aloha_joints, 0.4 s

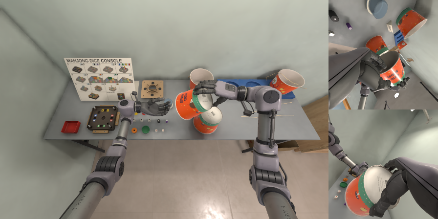R joints 28 27 101 95 -83 -47, 547 -189 1098, 15 60 -78, 22 75 62, 96, tips 15 -18 119, 26 109 122, 5 111 123, -16 106 122, -40 102 103. L joints 32 -1 44 -90 89 -105, 569 -5 1036, 0 -79 61, 0 61 79, 36, tips 15 -22 124, 23 -73 126, 5 -72 125, -13 -73 122, -34 -73 109. Torso joints 502. Base. Head 0 62. Camera 224 0 1596, 47 0 -88, 0 -100 0
[0.554, -0.018, 0.760, -1.572, 1.558, -1.824, 0.37, 0.015, -0.022, 0.124, 0.023, -0.073, 0.126, 0.005, -0.072, 0.125, -0.013, -0.073, 0.122, -0.034, -0.073, 0.109, 0.483, 0.467, 1.757, 1.663, -1.442, -0.826, 1.00, 0.015, -0.018, 0.119, 0.026, 0.109, 0.122, 0.005, 0.111, 0.123, -0.016, 0.106, 0.122, -0.040, 0.102, 0.103, 0.502, 0.000, 0.000, 0.000, 0.001, 1.083]

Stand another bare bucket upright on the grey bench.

[0.559, -0.068, 0.777, -1.609, 1.521, -1.802, 0.37, 0.015, -0.022, 0.124, 0.023, -0.073, 0.126, 0.005, -0.072, 0.125, -0.013, -0.073, 0.122, -0.034, -0.073, 0.109, 0.623, 0.410, 1.453, 1.846, -1.682, -1.067, 1.00, 0.014, -0.015, 0.120, 0.029, 0.107, 0.123, 0.004, 0.109, 0.123, -0.017, 0.104, 0.122, -0.040, 0.102, 0.104, 0.502, 0.000, 0.000, 0.000, 0.002, 1.083]
